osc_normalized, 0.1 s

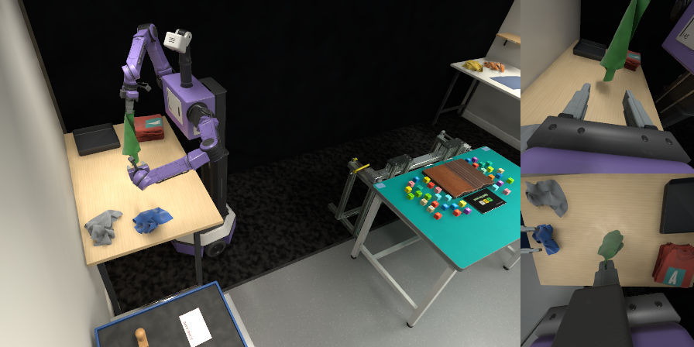R 377 -6 1226, 22 3 -98, 5 -100 -2, 2. L 452 248 1065, -11 -93 -34, -99 9 8, 60. Base. Camera 761 1651 2219, -47 -60 -65, -83 56 8

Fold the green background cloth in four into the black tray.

[0.001, 0.007, 0.000, 0.001, 0.008, -0.098, 1.00, 0.000, 0.000, 0.000, 0.000, 0.000, 0.000, -0.27, 0.000, 0.000, 0.000]
